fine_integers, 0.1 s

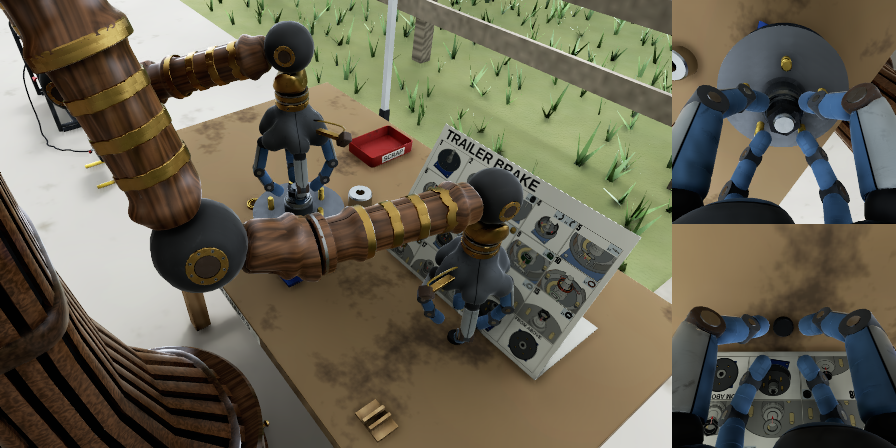R 545 -468 64, 0 0 -100, 71 70 0, 53, tips 0 -36 178, 36 0 179, 0 37 178, -37 0 179. L 442 -97 182, 0 0 -100, -39 -92 0, 52, tips 0 36 179, 36 0 179, 0 -36 179, -36 0 179. Base. Camera 22 -794 797, 45 60 -66, 81 -59 0
54516,-46843,6369,-12146,-28954,-41,5338,0,-3642,17841,3620,-5,17893,36,3656,17832,-3682,6,17891,44159,-9712,18232,30738,-6324,-62,5229,0,3610,17864,3559,-24,17855,17,-3579,17852,-3572,-2,17862,0,0,0

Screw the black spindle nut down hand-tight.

54518,-46842,6368,-12146,-28953,-37,5351,0,-3646,17840,3630,2,17889,36,3665,17828,-3622,6,17886,44100,-9702,18219,31346,-87,62,5241,0,3590,17858,3571,-25,17851,26,-3640,17835,-3644,-2,17872,-2,-5,-4
